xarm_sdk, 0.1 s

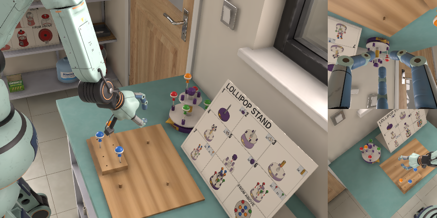R 437 -110 169, 62 31 -73, -15 95 28, 34, tips 0 -25 147, 22 13 147, -22 13 146. Base. Camera 114 -968 911, 34 71 -61, 92 -38 6
arm.set_servo_cartesian([436.5, -110.2, 169.3, 159.0, 39.0, 175.2])
arm.set_gripper_position(206)
arm.move_thumb(0.0, -25.0, 147.0)
arm.move_index(21.9, 12.5, 146.8)
arm.move_middle(-22.1, 12.6, 146.5)
base.move(0.0, 0.0, 0.0)

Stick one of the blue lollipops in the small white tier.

arm.set_servo_cartesian([386.3, -137.7, 154.3, 163.9, 41.4, 182.4])
arm.set_gripper_position(204)
arm.move_index(21.8, 12.6, 146.8)
arm.move_middle(-21.5, 12.9, 146.6)
base.move(0.2, -0.1, 0.0)
